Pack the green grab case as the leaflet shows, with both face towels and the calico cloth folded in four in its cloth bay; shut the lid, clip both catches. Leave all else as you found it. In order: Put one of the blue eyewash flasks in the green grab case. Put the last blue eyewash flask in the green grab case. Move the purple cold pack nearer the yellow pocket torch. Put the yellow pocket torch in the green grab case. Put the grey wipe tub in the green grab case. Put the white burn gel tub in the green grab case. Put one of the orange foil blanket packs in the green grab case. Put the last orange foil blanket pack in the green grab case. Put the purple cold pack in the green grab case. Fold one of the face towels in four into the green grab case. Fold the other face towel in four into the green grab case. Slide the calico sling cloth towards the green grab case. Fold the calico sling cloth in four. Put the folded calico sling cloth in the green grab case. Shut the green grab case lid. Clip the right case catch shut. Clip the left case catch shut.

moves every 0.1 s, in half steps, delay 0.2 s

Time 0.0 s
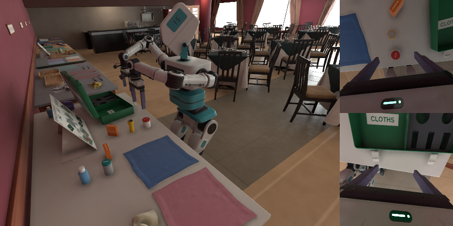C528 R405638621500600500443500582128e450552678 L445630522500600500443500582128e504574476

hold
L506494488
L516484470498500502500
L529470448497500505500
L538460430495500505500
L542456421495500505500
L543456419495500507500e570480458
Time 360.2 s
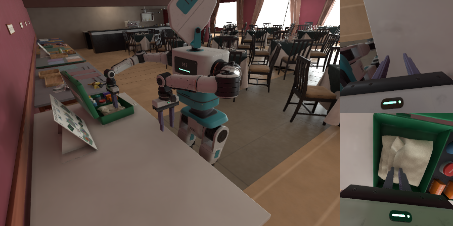C528 R388658572500600501436499577017e441573622 L492633454500600500418500443050e550557406

R513506485e497496497
R514500482
R516500482
R516500482
R514500482
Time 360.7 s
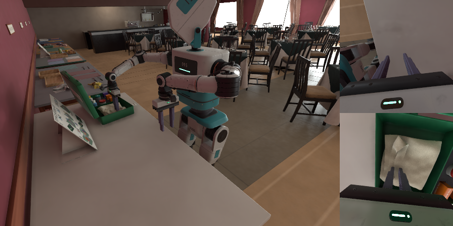C528 R391662569500600501436500577017e440572621 L492633454500600500418500443050e550557406

R514502482
R514500482
R511488485
R506476490
R501466496
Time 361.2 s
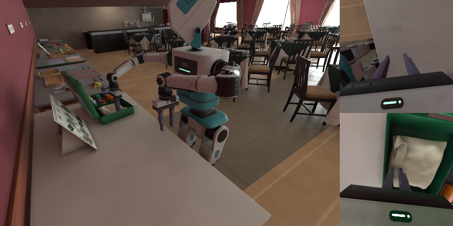C528 R395662564500600501436499577017e439573620 L492633454500600500418500443050e550557406

R494460501
R483460508
R472462514
R466468520
R464472520
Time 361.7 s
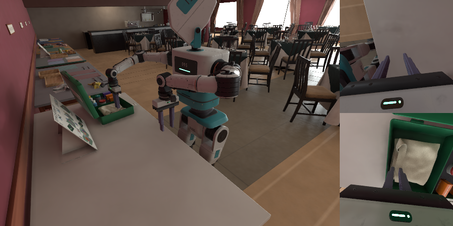C528 R394653563500600500436500577017e440571621 L492633454500600500418500443050e550557406

R471478517
R480484513
R489492507
hold
hold
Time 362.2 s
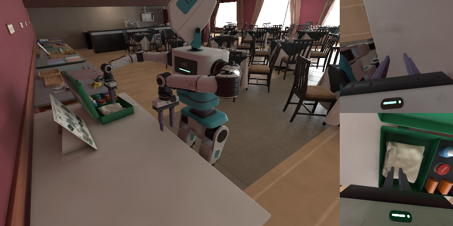C528 R386646568500600500436500577017e439570620 L492633454500600500418500443050e550557406

R490506492500500500497
R478512486500500500492
R469518480
R462522476500500500484
R457524473
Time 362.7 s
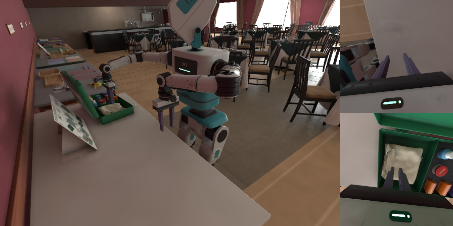C528 R383647567500600500436500577017e438570617 L492633454500600500418500443050e550557406

R459526474500500502500
R469532480e488506464
R478536486
R490536492
R499536494
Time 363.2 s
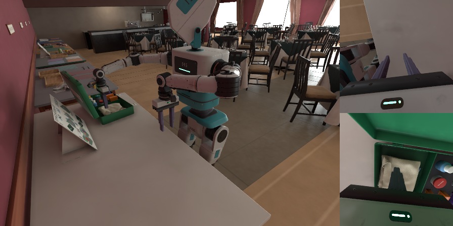C528 R373654560501600500436500577000e432573605 L492633454500600500418500443050e550557406

R506526490
R515512484
R519504483 L500500500
R517500484
R517500484
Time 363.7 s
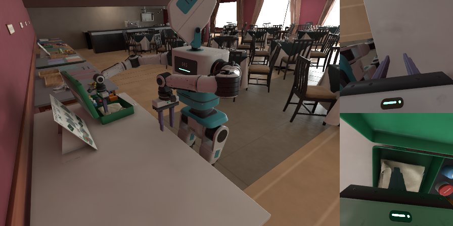C528 R373662557500600501436500577000e431576602 L492633454500600500418500443050e550557406

R517500484
R520500487
R521500493
R521500503
R521500512
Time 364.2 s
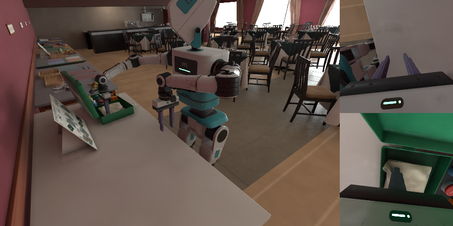C528 R378662553500600501436499577000e431576603 L492633454500600500418500443050e550557406

R520500514
R520498514
R517498511
R510500508
hold
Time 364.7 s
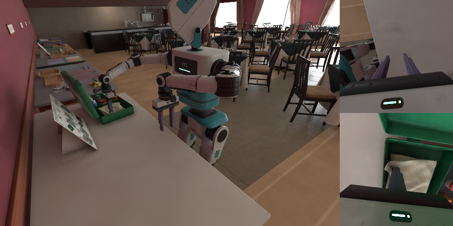C528 R384662556500600500436499577000e434575609 L492633454500600500418500443050e550557406

hold
hold
hold
R500500500500492500500
R500500502500484500500
R502500502500476500500
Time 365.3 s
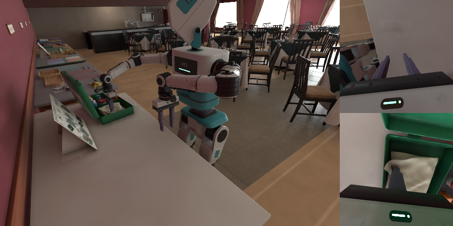C528 R385662557500600500436500577000e434575610 L492633454500600500418500443050e550557406

R502500502500470500500e500492502
R500500502500466500500
R500498500500466500500
R500500502500466500500
R500500502500466498500
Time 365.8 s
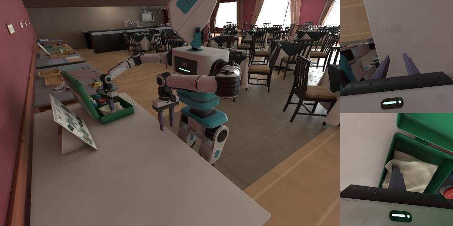C528 R385661557500600500419500559000e434574610 L492633454500600500418500443050e550557406

R500500502500468498500
R500500502500468500500
R500500502500466500500
R502500502500468500500
R505500505500474500500
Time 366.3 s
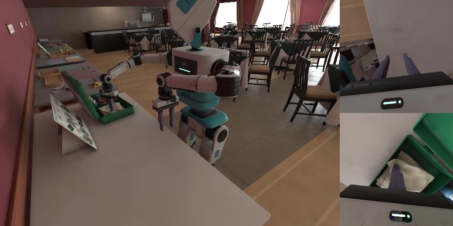C528 R386661557500600500405500531000e434574611 L492633454500600500418500443050e550557406

R506498509500480500500
R508498510500488500500
R513500511
R515500513
R515498513
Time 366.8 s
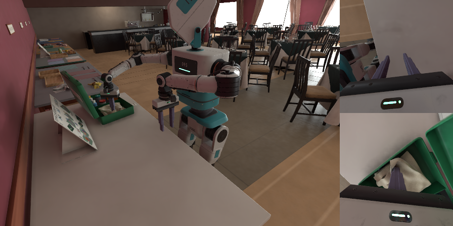C528 R387661559500600500400500509000e435574613 L492633454500600500418500443050e550557406

R513498513
R513498511
R513500513
R513500513
R513498513
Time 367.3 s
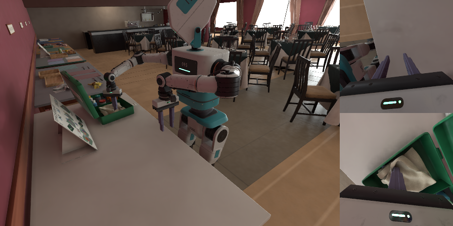C528 R391661562500600500400500509000e438573617 L492633454500600500418500443050e550557406

R513498513
R510500510
R508500506
hold
hold
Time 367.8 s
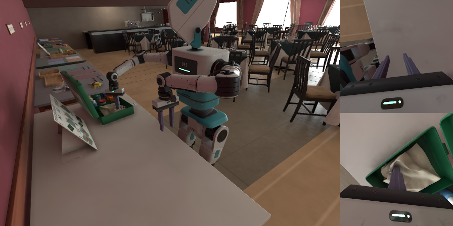C528 R394660566500600500400500509000e441573621 L492633454500600500418500443050e550557406

hold
R495498505500504500500
R488494511500510500500
R482490518500518500500
R481488523500522500500
R486488528498522500500
